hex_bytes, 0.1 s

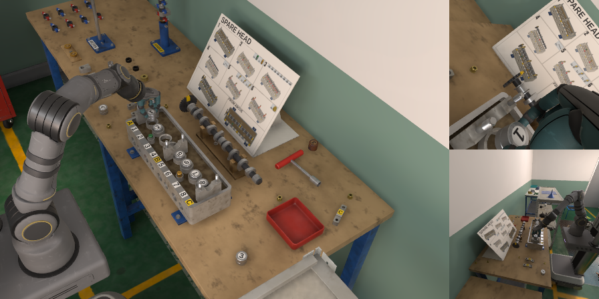R -208 963 1096, 0 100 0, 73 0 68, 14, tips 13 21 104, 13 57 105, 6 38 53. Base. Camera 1101, 1 72 70, 100 -2 0

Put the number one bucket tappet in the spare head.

800800800800800800FFF800800800800800800800800800800800800
